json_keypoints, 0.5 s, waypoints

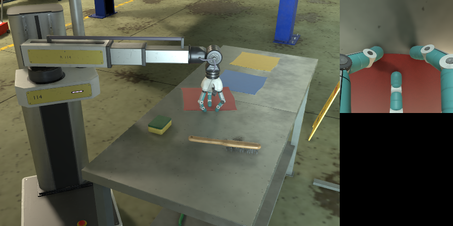R 310 674 15, -1 0 -100, -74 -67 1, 44, tips 0 -30 147, 26 15 146, -25 15 146. Camera 1637 34 792, -83 28 -48, 32 95 0
{"arm": {"points": [311.4, 674.0, 134.9, 333.9, 695.6, 14.8, 286.8, 652.8, 15.1], "thumb": [0.0, -29.9, 146.7], "index": [26.5, 15.0, 146.4], "middle": [-25.3, 14.5, 146.3]}}

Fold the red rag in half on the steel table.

{"arm": {"points": [311.6, 674.2, 134.2, 330.1, 691.4, 14.0, 291.5, 656.9, 14.3], "thumb": [0.0, -22.4, 146.7], "index": [20.7, 12.3, 146.4], "middle": [-20.0, 11.7, 146.3]}}
